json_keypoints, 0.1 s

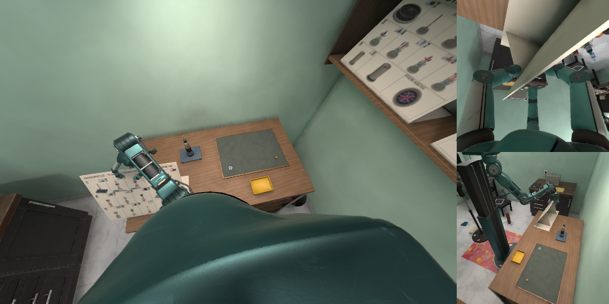R 513 294 1072, -18 51 -84, -94 16 30, 45, tips 0 -31 152, 26 15 152, -26 15 152. Base. Camera 98 -24 1714, 48 -19 -86, -36 -93 0
{"arm": {"points": [534.4, 232.6, 1172.9, 543.3, 288.9, 1062.4, 482.5, 299.1, 1081.6], "thumb": [0.0, -31.3, 152.2], "index": [26.4, 15.2, 152.3], "middle": [-25.9, 14.9, 152.3]}, "base": [0.0, 0.0, 0.000]}

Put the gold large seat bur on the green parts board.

{"arm": {"points": [542.9, 231.1, 1186.4, 552.0, 287.3, 1075.9, 490.7, 297.7, 1095.2], "thumb": [0.0, -31.4, 151.9], "index": [26.5, 15.1, 152.9], "middle": [-26.0, 14.8, 152.3]}, "base": [0.1, 0.0, 0.000]}
